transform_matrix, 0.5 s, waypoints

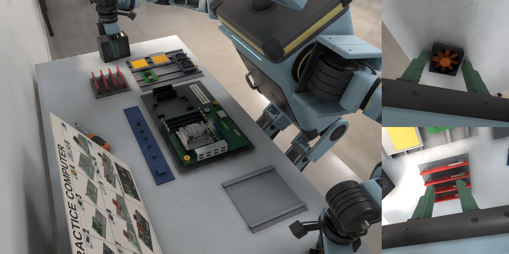R 494 -396 142, 0 0 -100, 0 100 0, 40. L 260 533 19, 0 0 -100, -57 -82 0, 63. Base. Camera 659 735 732, -29 -69 -66, -92 40 -2
right matrix: -1.000 0.000 0.000 0.494 0.000 1.000 0.004 -0.396 0.000 0.004 -1.000 0.142; gripper: 0.040
left matrix: 0.818 -0.575 -0.001 0.260 -0.575 -0.818 0.003 0.533 -0.003 -0.002 -1.000 0.019; gripper: 0.063
base: 0.000 0.000 0.000

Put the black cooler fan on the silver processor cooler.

left matrix: 0.818 -0.575 0.000 0.260 -0.575 -0.818 0.004 0.533 -0.002 -0.003 -1.000 0.018; gripper: 0.035
